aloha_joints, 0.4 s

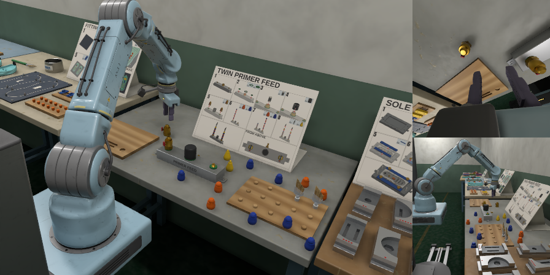R joints -26 42 -12 89 -6 58 24, 599 182 119, 0 0 -100, -48 -88 0, 40. Torso joints 507. Base. Camera -341 -562 662, 76 45 -47, 54 -84 7
[-0.453, 0.741, -0.201, 1.554, -0.096, 1.013, 0.420, 0.56, 0.507, 0.000, 0.000, 0.000]

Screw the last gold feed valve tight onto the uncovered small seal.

[-0.412, 0.750, -0.119, 1.523, -0.172, 1.026, 0.185, 0.56, 0.507, 0.000, 0.000, 0.000]
